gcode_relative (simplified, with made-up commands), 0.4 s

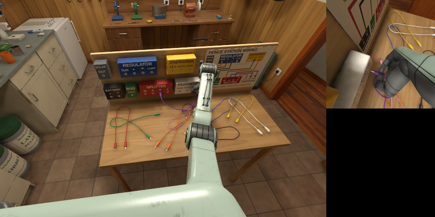R 329 745 104, -46 38 -81, 86 -5 -51, 0, tips 23 41 129, 25 67 131, 8 53 79, -13 50 70. Base. Head 83 48. Camera 39 79 742, 8 66 -74, 99 -12 0

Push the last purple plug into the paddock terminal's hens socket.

G91 G1 X0.1 Y1.5 Z0.8
